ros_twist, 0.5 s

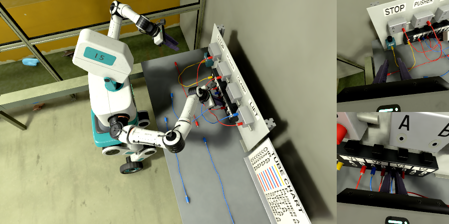R 641 -152 934, 66 1 -75, 2 -100 0, 14. L 462 201 1099, 67 -10 -74, -15 -99 0, 33. Base. Camera 226 -708 2109, 8 44 -90, 97 -24 -3

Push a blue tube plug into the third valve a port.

right_twist: {linear: {x: -0.007, y: 0.000, z: 0.000}, angular: {x: 0.00, y: 0.00, z: 0.00}}
right_gripper: {position: 0.000}
left_twist: {linear: {x: 0.000, y: 0.000, z: 0.000}, angular: {x: 0.00, y: 0.00, z: 0.00}}
left_gripper: {position: 0.033}
cmd_vel: {linear: {x: 0.001, y: 0.000}, angular: {z: 0.001}}
